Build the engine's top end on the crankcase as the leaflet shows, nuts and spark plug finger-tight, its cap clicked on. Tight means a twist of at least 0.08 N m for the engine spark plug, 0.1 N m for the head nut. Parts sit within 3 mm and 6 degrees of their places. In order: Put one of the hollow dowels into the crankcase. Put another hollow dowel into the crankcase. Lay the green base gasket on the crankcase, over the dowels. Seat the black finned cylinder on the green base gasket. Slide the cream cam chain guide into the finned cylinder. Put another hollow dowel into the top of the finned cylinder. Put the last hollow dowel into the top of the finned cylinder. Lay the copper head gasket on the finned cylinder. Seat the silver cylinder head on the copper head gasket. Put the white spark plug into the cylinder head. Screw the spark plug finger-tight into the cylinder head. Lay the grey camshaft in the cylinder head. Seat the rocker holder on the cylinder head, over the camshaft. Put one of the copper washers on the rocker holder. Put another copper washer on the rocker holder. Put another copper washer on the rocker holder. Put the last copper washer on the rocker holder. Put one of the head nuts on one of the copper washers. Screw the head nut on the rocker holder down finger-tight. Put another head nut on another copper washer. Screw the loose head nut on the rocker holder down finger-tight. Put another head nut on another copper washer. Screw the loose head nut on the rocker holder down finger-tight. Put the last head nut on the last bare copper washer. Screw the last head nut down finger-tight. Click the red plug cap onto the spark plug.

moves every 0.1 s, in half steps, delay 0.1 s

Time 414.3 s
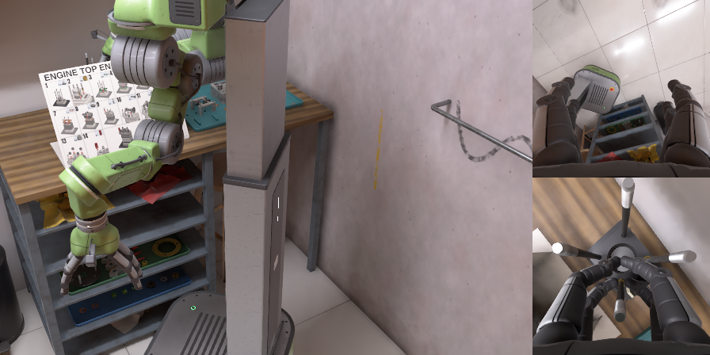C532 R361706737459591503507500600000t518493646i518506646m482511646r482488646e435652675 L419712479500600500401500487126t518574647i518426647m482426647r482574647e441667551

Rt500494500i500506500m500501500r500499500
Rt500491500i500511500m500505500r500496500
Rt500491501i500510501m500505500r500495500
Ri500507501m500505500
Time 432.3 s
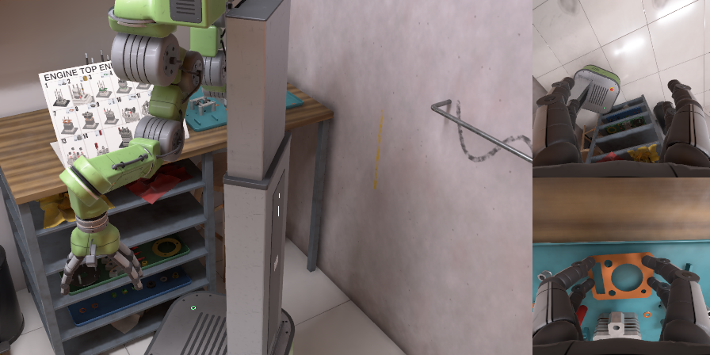C532 R483735738505600493415500447063t518457647i518536646m482548647r482449647e467680667 L419712479500600500401500487126t518574647i518426647m482426647r482574647e441666551

R499480498
R499476498i500498500
R499484498t500499500i500510501m500492500r500509500
Rm500490499r500510499
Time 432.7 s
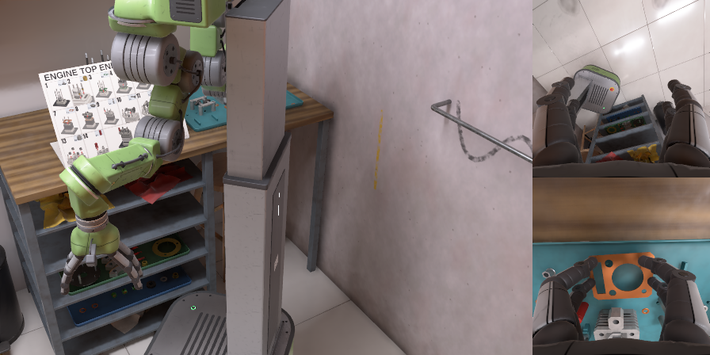C532 R483732738505600493415500447056t518460646i518531646m482549647r482450647e467679667 L419712480500600500401500487126t518574647i518426647m482426647r482574647e441666551

Rm500489499r500512499
Rt500499500m500487499r500513499
R502498501m500486499r500515499
R512494505500500506500m500484499r500516499
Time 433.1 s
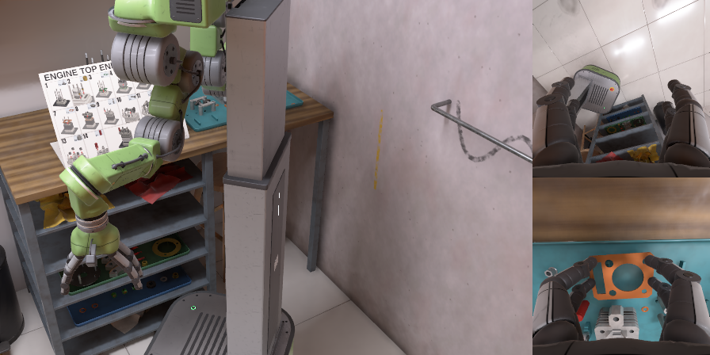C532 R483731738505600493415500447066t518459646i518541647m482549647r482451646e467679667 L419712479500600500401500487126t518574647i518426647m482426647r482574647e441666551

R526490511500502513500m500483499r500518499
R543482518501502518500m500481498r500519499
R554474527503502522500m500480498r500521498
R554462546501506523500m500478498r500522498
